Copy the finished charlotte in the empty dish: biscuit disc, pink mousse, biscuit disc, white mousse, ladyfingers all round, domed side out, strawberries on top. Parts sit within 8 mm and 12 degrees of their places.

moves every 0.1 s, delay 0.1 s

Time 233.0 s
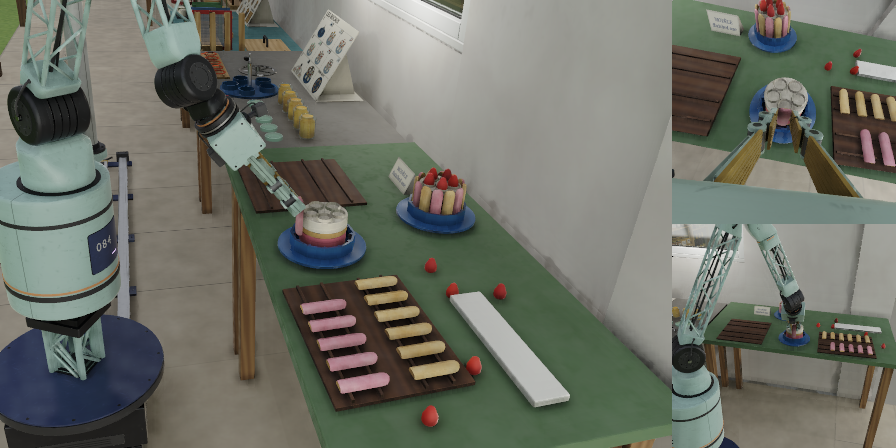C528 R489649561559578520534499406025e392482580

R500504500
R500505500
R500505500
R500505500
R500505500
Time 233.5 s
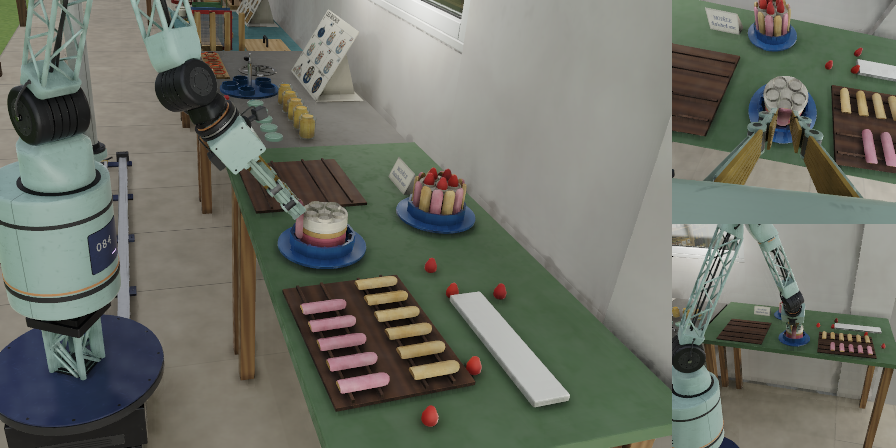C528 R490651561559578520534499406025e394483579

R500505500
R500505500
R500506500
R500506500
R499505500
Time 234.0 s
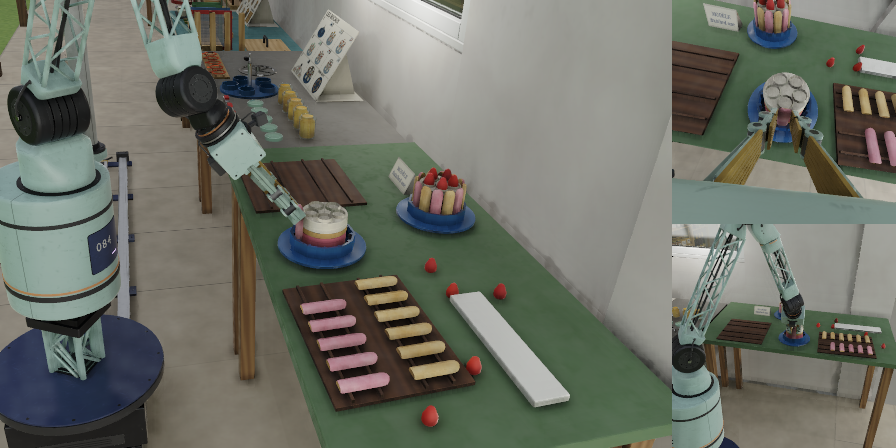C528 R490654561559578520534499406025e396484577

R499504500
R500503500
hold
hold
hold
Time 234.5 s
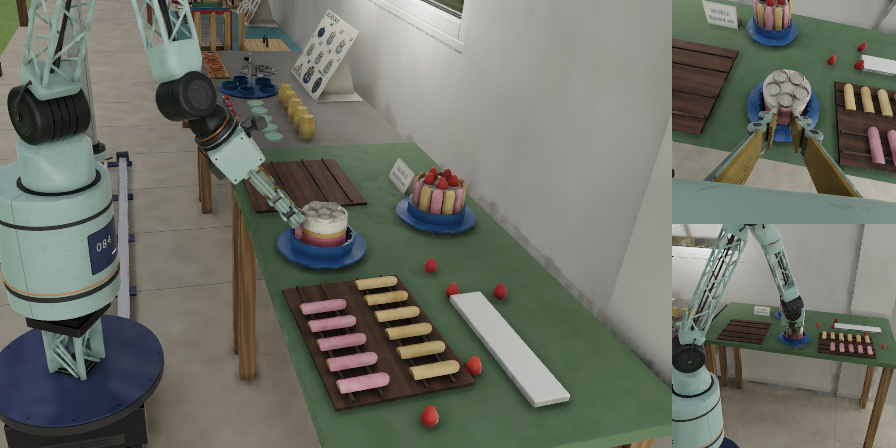C528 R489656561559578520534499406025e398485576

R500500500500500500514
R500500500500500500509
hold
hold
hold
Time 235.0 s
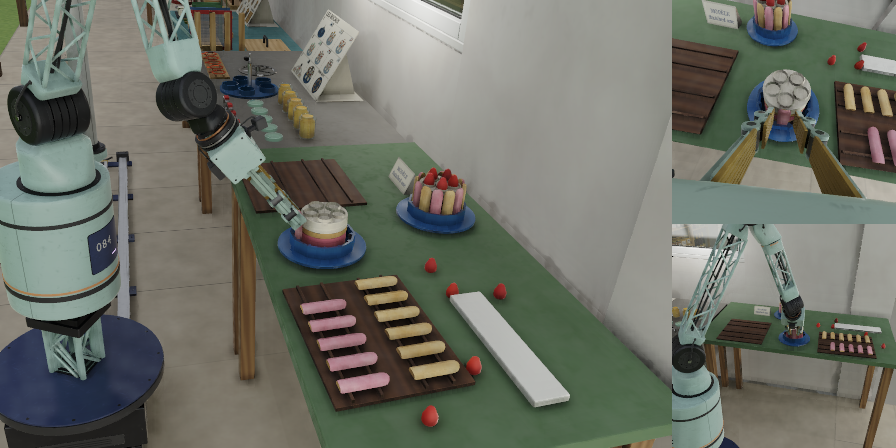C528 R490656561559578520534499406036e398485576

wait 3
R498496499
R496491498
R493484497
R493480495501500500505
R498482490506497501500
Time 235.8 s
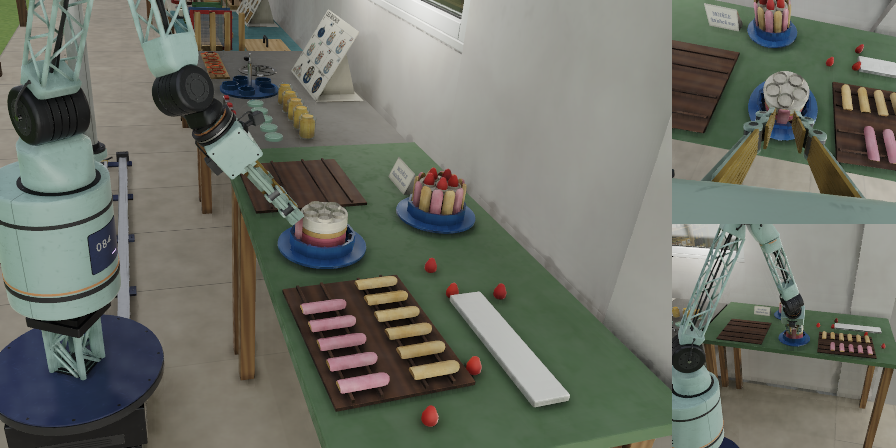C528 R488652560559578520534498406035e394483578

R505490484511494503503
R511499480513492506500
R513503480512490507500
R516507479509489509500
R516507478507489511503
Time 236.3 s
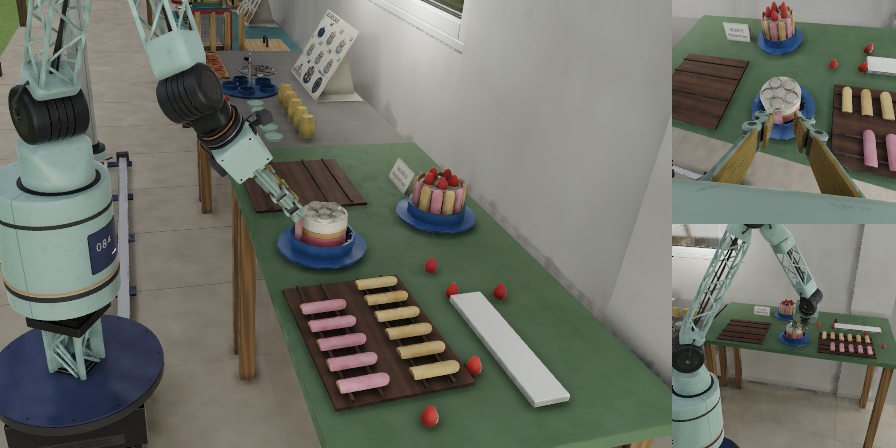C528 R491647552550577539544517412038e397488567

R515507478504490512500
R514508477502490512504
R514507478499491512500
R514508479497492513500
R514507481496492513500
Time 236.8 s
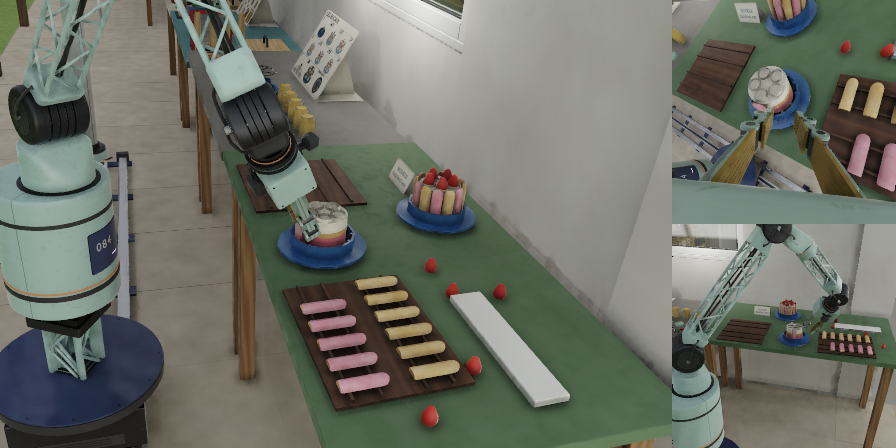C528 R498651539522583552554534423042e414502554

R514508480494493514500
R513507481493494514500
R512506483492495513500
R511506484491495513500
R511506485490496513500
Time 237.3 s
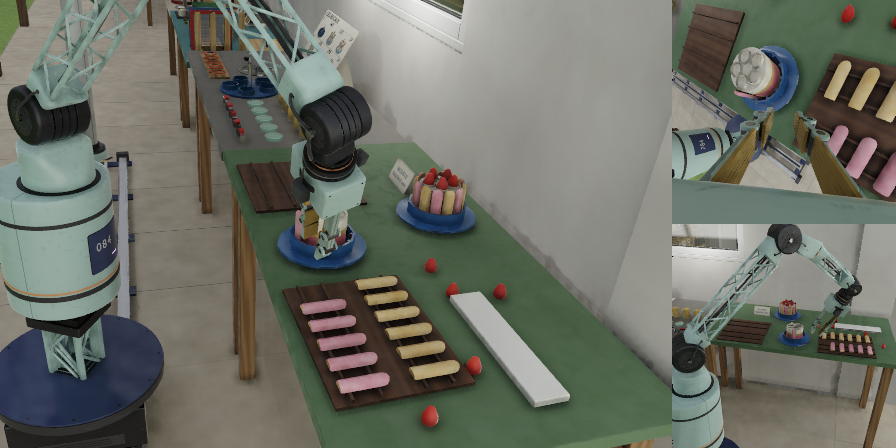C528 R504654529493589544553541426042e431515551

R511506486489497513500
R511506487489497513500
R510506488488498513500
R509506487488498513500
R509505488487498513500
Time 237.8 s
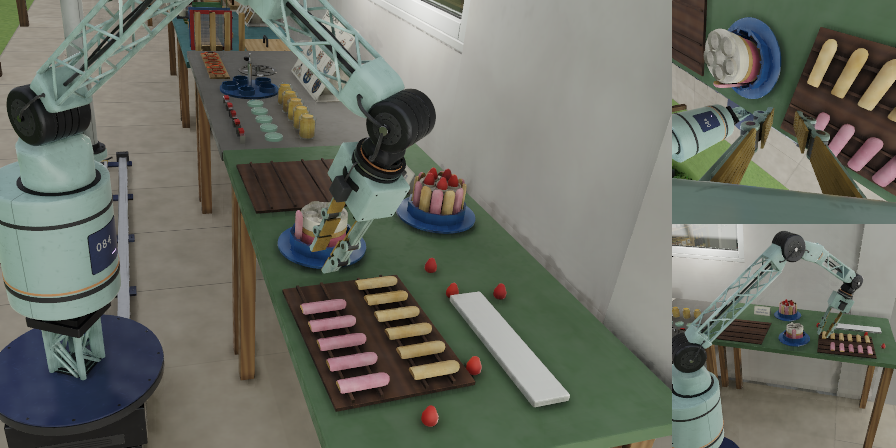C528 R510657520469591527547539421042e446527554

R509506490487499512500
R509506492487499512500
R508506491486499512500
R507506492486500511500
R505505492486500511500
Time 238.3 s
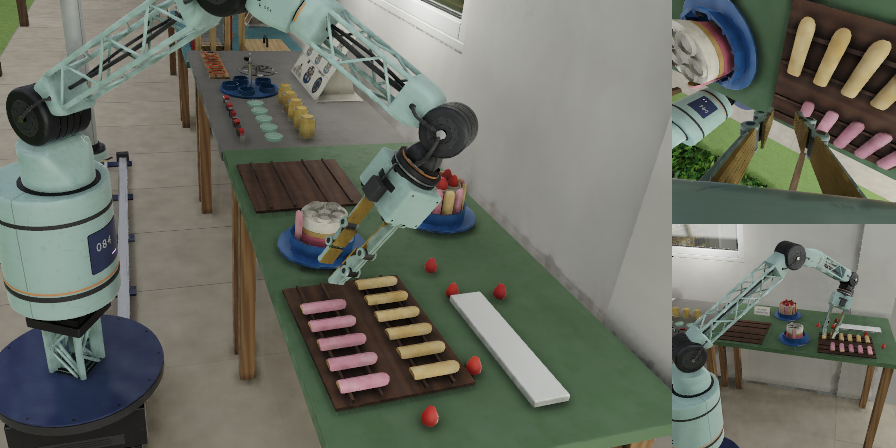C528 R514659514449586506540530413042e461541558

R505505493486500510500
R505506495487499510500
R503504496488499509500
R504505496488500508500
R503504496489500507500
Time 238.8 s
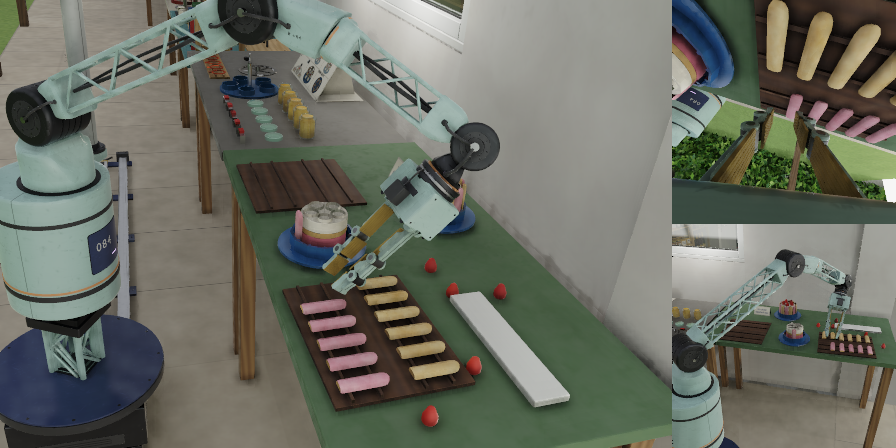C528 R516662510435575488535515407042e471553563

R502505496490500507500
R502505498491500506500
R502506499492500505500
R501510499494499504500
R500514498497499503500
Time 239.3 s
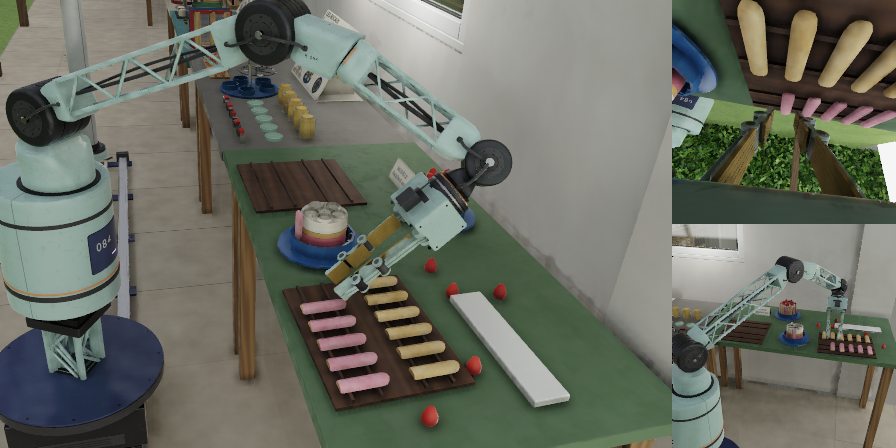C528 R517664508427565477532503405042e478563567

R500513499
R500510500499500500500
R501506500
R501505499
hold
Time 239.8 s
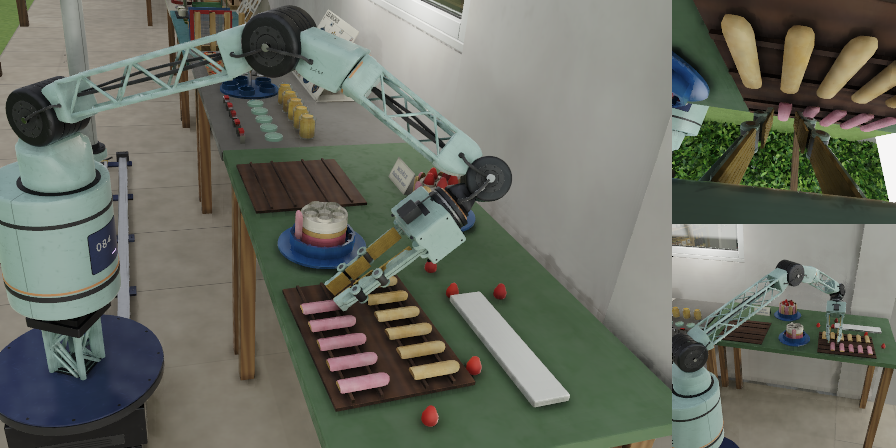C528 R518670507426562475533500405042e480568567

hold
hold
R499503501
R499505501
R500505501
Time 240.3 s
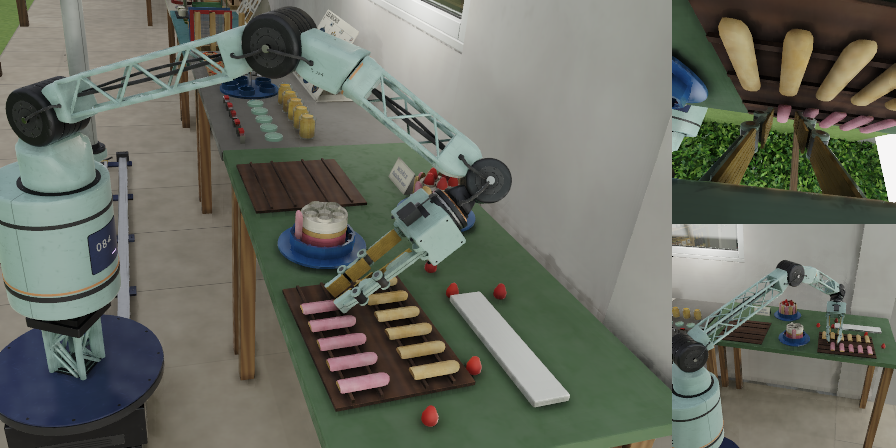C528 R517671507426562475533500405042e480568567

R500503501
R500502500
hold
R500500500500500500481
hold
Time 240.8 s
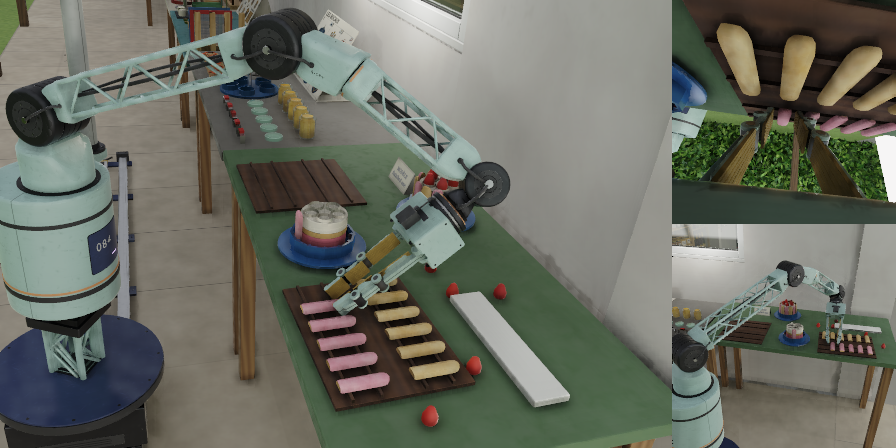C528 R517673507426562474533500405042e481569567

hold
hold
hold
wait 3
R500497500
R500493501
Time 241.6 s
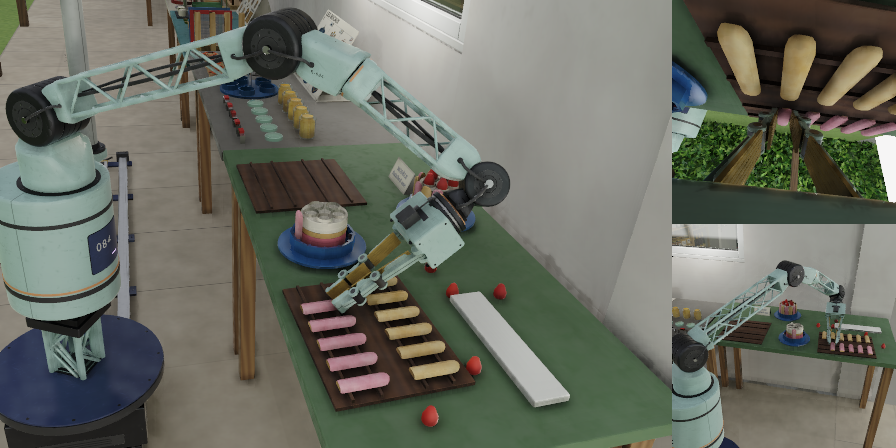C528 R517672507426562474533500405025e481569567

R501486501499501500500
R503481501498502499500
R505483502495504497500
R506489504492507496500
R508495506490509495500
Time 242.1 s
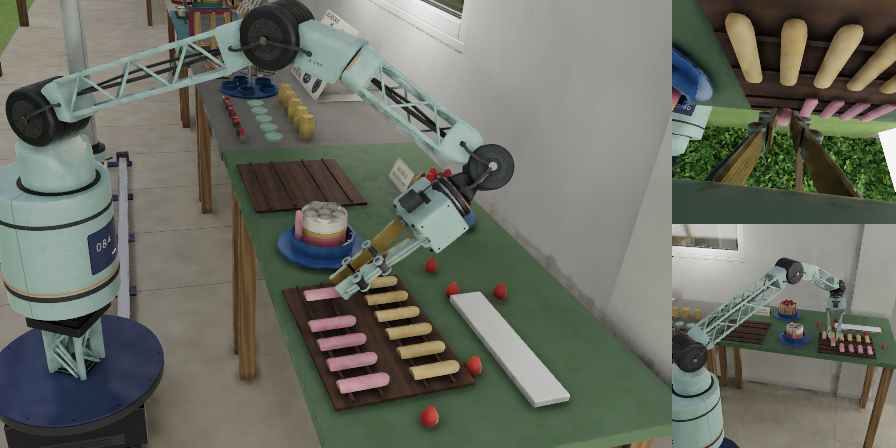C528 R519665508427563474528493404025e479565568

R510496506489509494500
R511495507489509493500
R510494508489510493500
R509494508489510493500
R508494508489510493500
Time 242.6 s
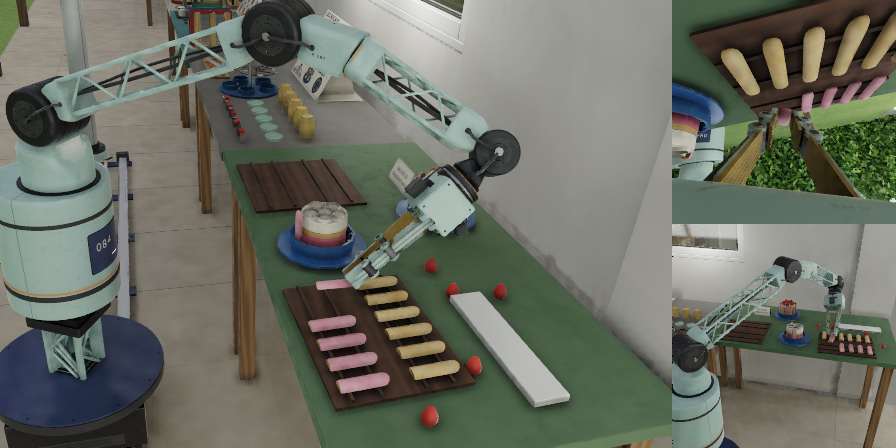C528 R525662512430566474508471405025e480563571

R509494510489511493500
R510495511489511493500
R510495512489511493500
R509495512490511493500
R508495512490511493500
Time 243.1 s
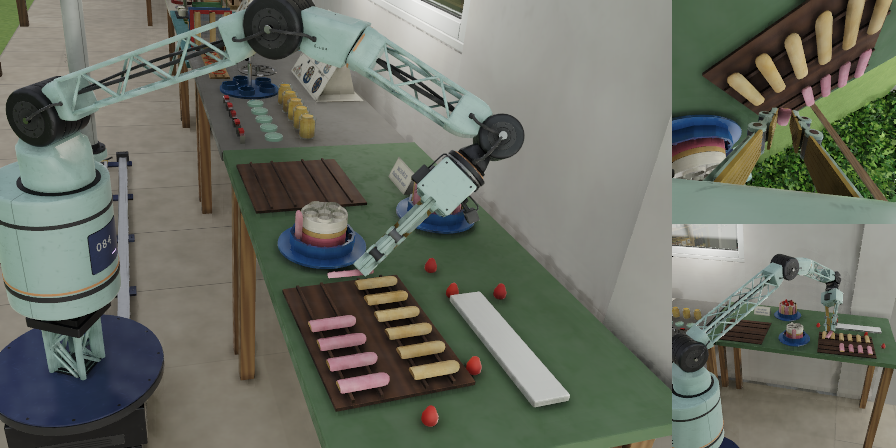C528 R530659517433569473484451414025e480561575

R507495511490511493500
R507495512490511494500
R507496514490511494500
R508496515490512494500
R507496514490512493500
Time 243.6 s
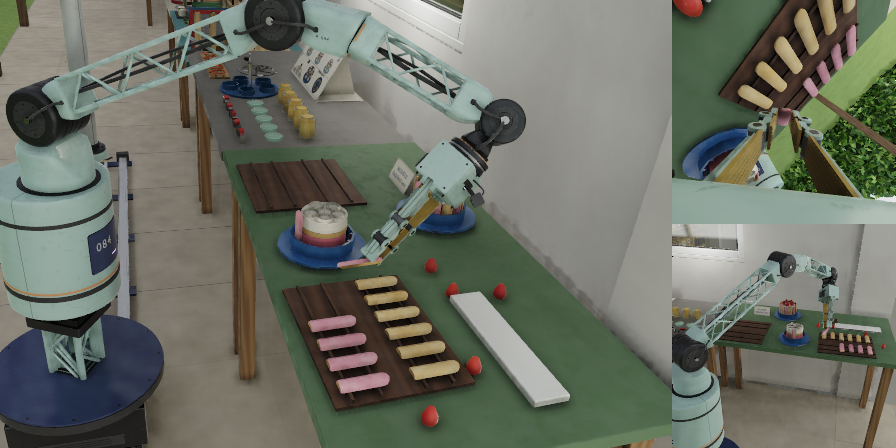C528 R534656524436572473460438432025e480558579

R506496513491512493500
R506495514491512494500
R506496515491512494500
R506497516490512494500
R504496517490512494500
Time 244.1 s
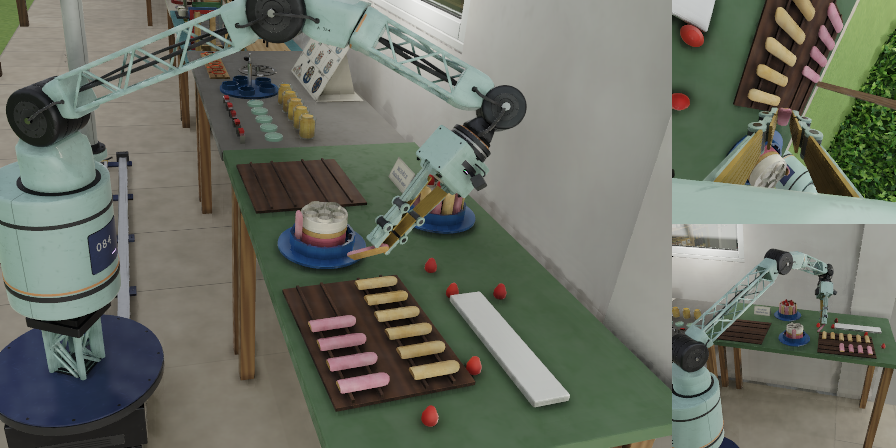C528 R538654531439574473439434456025e480555584

R503495517491512494500
R503494516491513494500
R504495516491513494500
R504496517491513495500
R503496517492513495500
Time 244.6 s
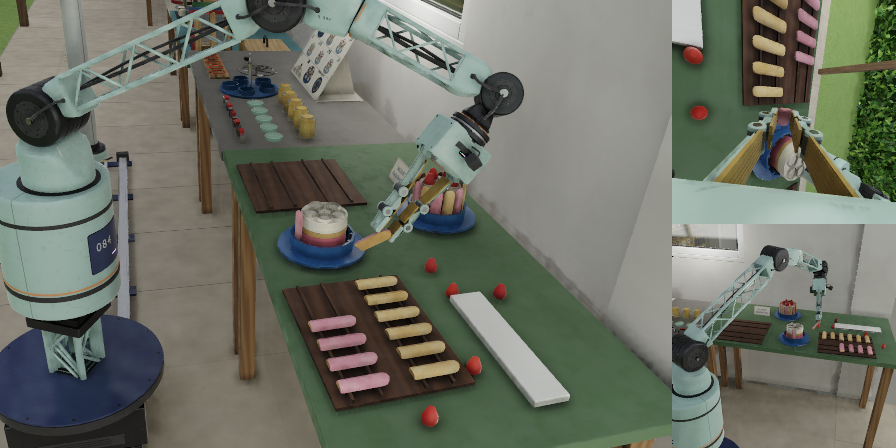C528 R540651540441576473425436486025e479551589

R501496516492513495500
R499496516491513494500
R499496516491513494500
R500496516491513495500
R500497515492513495500
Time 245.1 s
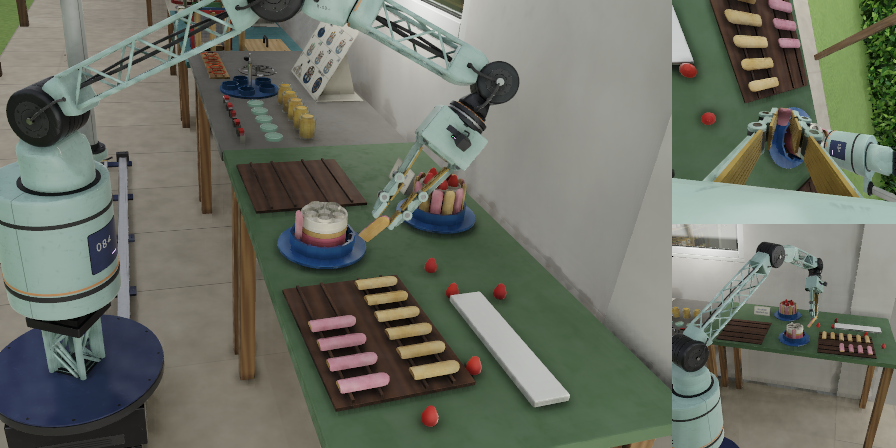C528 R540648549442577473419444517025e478547594

R499497515492513495500
R499497515492513495500
R499497516492513495500
R497497515491514496500
R496496514491514496500
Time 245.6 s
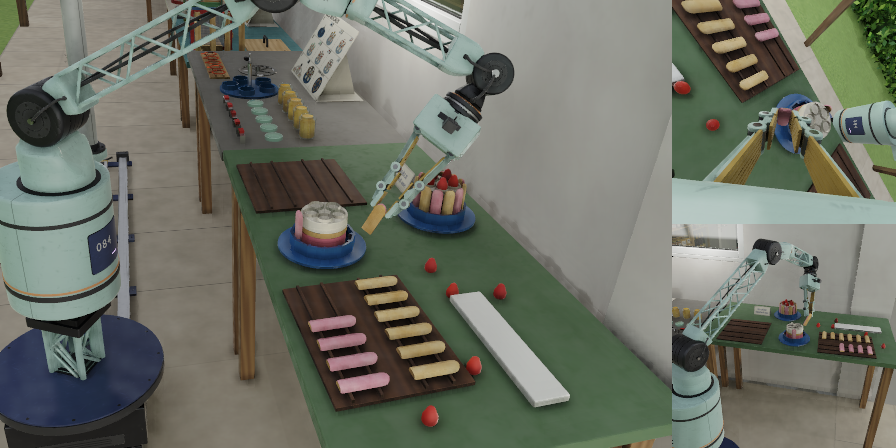C528 R539647558443578474422458546025e476544599

R496497513492514496500
R495498514492514496500
R494499513492514496500
R493498513492513496500
R493498511492513496500
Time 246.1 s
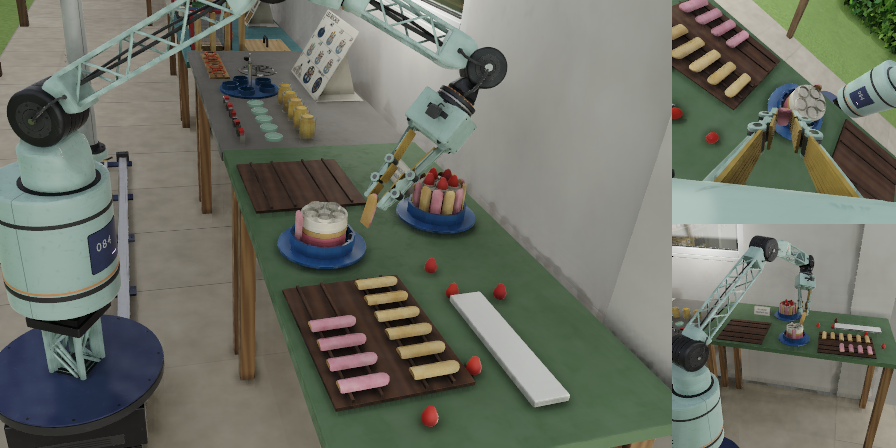C528 R536645565442578476435474571025e474540602

R494499511492513497500
R495500509493513498500
R494499508494512498500
R494499506495510498500
R495499506495509498500
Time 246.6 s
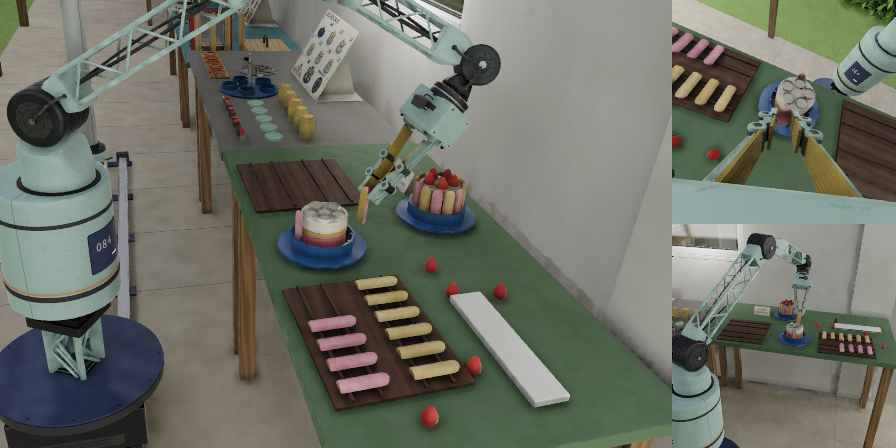C528 R532644571441578478452489587025e473537605

R496500505495508498500
R494500504495507498500
R492504502496506499500
R491508501498505499500
R492509499
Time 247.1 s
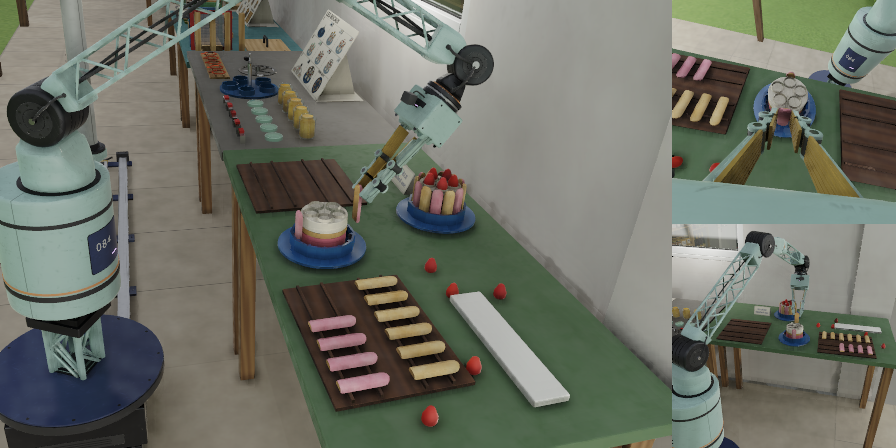C528 R528646573441578479465499593025e471534606

R493508498500501500500
R496507499
R497505499
hold
R500500500
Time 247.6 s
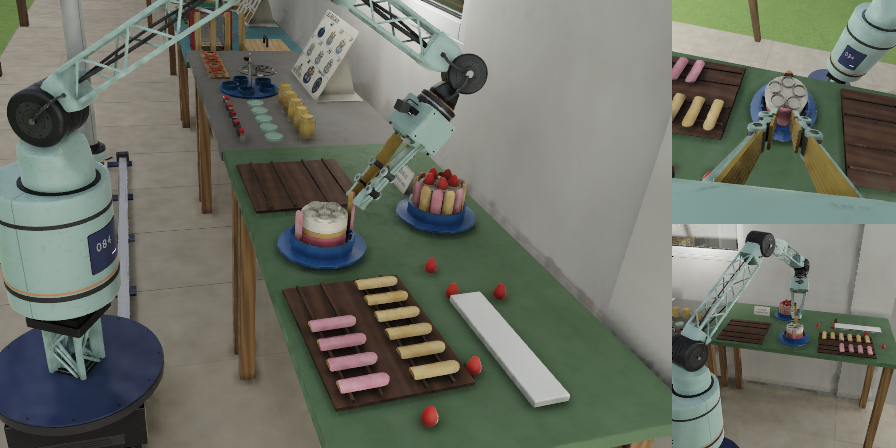C528 R525649572441578480466499594025e470533605

hold
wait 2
R499500500499500500500
R497500499
R497500499
R498501499
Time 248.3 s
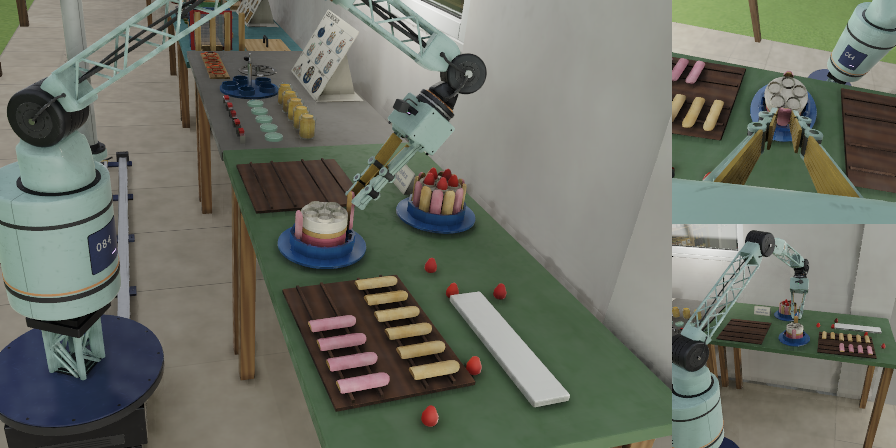C528 R525649572441578479466500594025e470533605

R498502500
R499503500
R500504500
R500506500
R500506500
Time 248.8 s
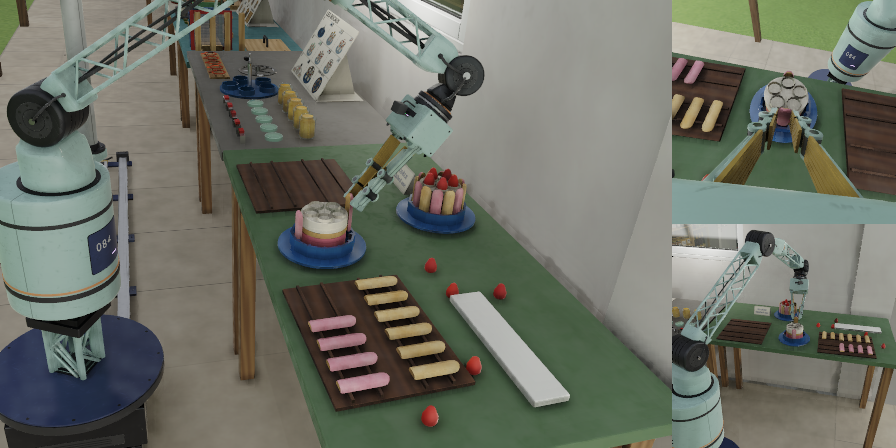C528 R524651572441578479466500594025e470533605

R501506500
R501506501
R500506501
R500505500
R500505500
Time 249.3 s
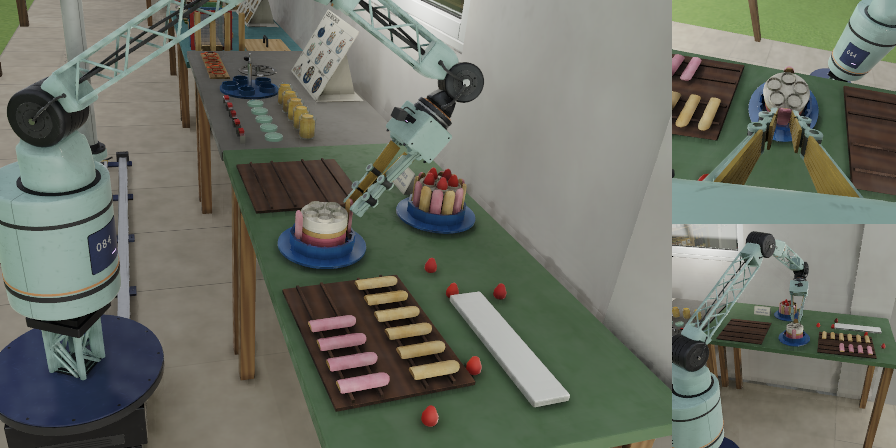C528 R524654572441578479466500594025e471535605

R501505500
R501504500
R500502500
R499501500
hold
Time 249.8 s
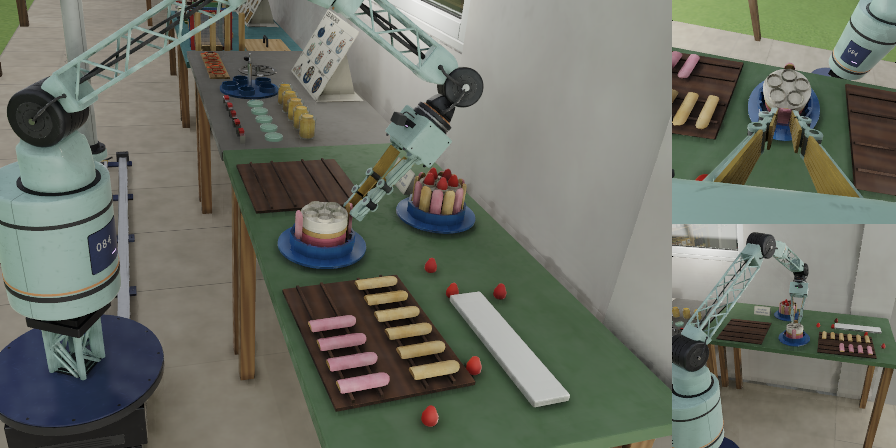C528 R525656572441578479466500594025e472536605

hold
hold
R500500500500500500514
R500500500500500500509
hold
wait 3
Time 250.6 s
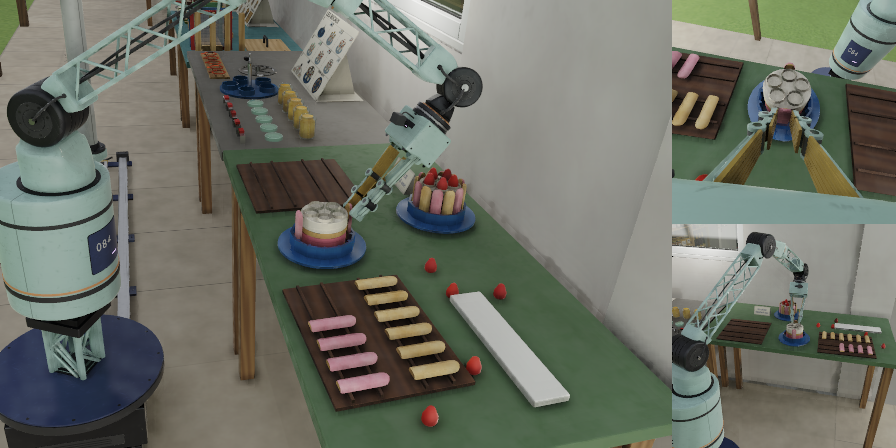C528 R524657572441578479466500594031e472535605

hold
hold
R502496500
R504491501
R507485502
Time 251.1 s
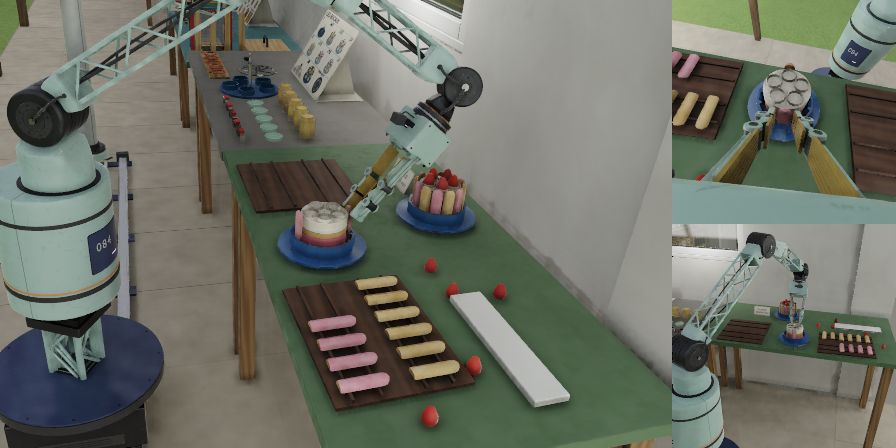C528 R525656572441578479466500594035e472535605

R508480502501498501500
R507482499504494502500
R505488494507490504505
R502493490509487505500
R500496489509486505500
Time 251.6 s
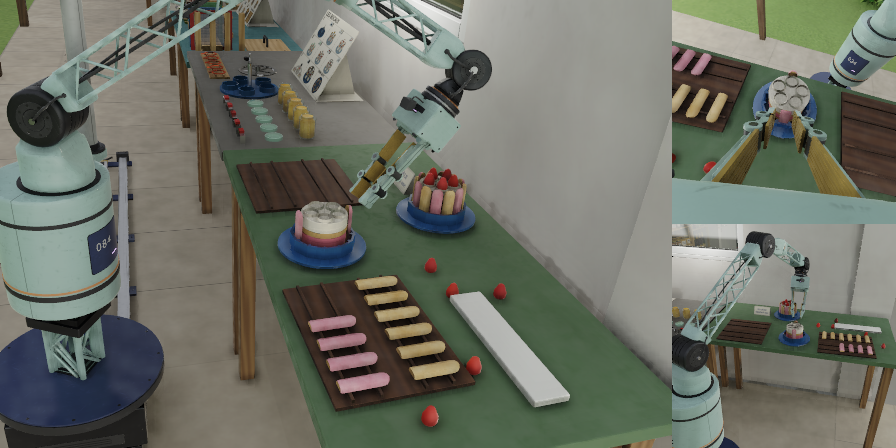C528 R528647572441578479458493591035e471535605

R498496489509487505500
R499497489509487506500
R499497488509487506500
R499498487509487505500
R499499486509487505500
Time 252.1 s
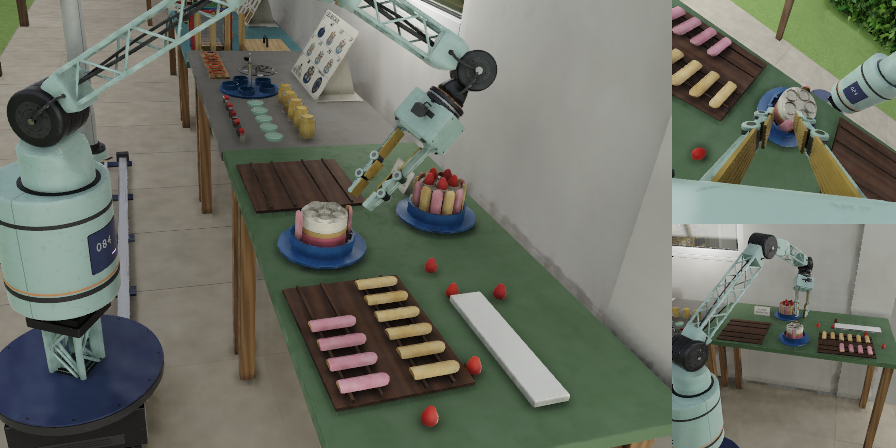C528 R528645565439576478439473574039e472536602

R499500486509487505503
R498499485509487505503
R498498484509487505503
R499499483509488506496
R499501482509488506497
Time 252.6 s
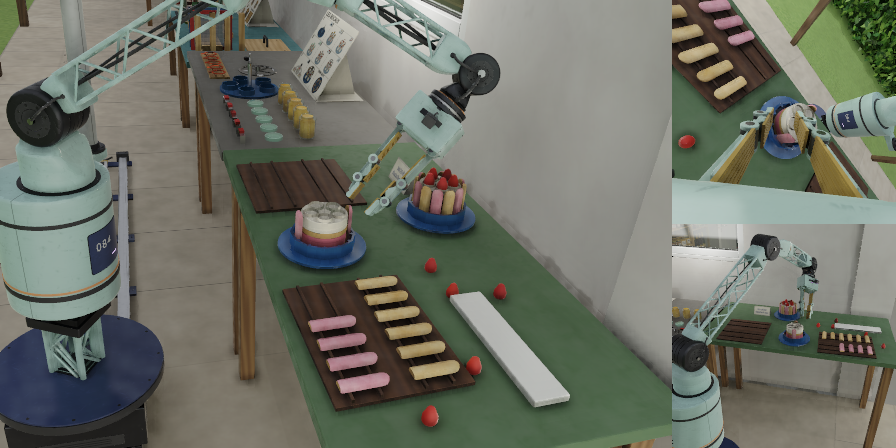C528 R528645557438575476426455550043e472537598

R498501481509488505500
R498500482510488505500
R499500483510487505500
R499501483509487506500
R497501483509488506500
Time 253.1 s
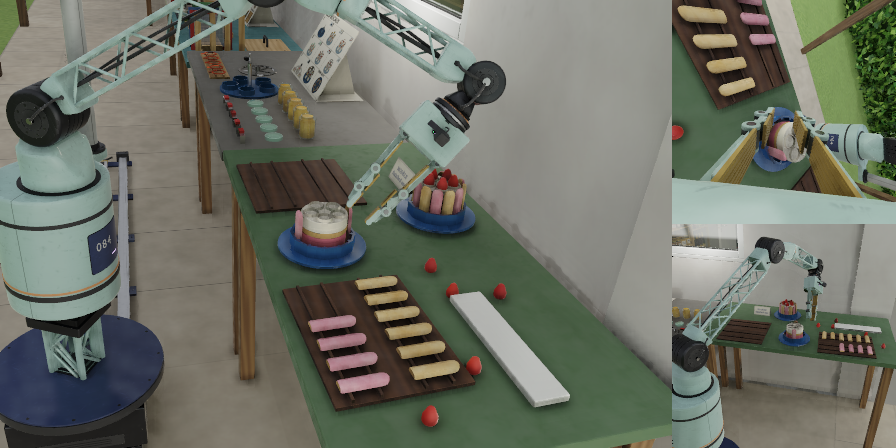C528 R527645547436573476423440521040e473540592

R498503481510488506500
R498502480510488505504
R499502481510488505500
R498503481510488505500
R498505480510488505500
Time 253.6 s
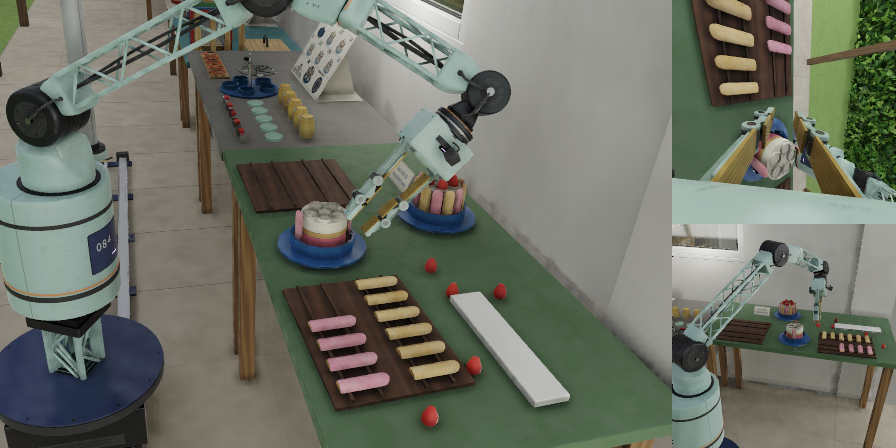C528 R526646537434571476428431490043e474544587

R498504480510488506500
R499504481510488506500
R498504481510489505500
R497503480510489505503
R498504481510488505500
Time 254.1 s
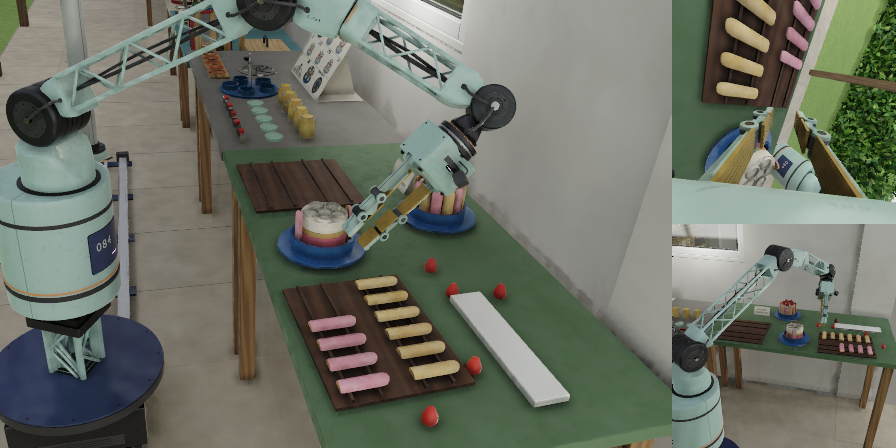C528 R526649526432570476441429461044e475549580

R499506482510488505500
R498506482510488506500
R498505482511489506495
R498505483511489505500
R498505484510488505500
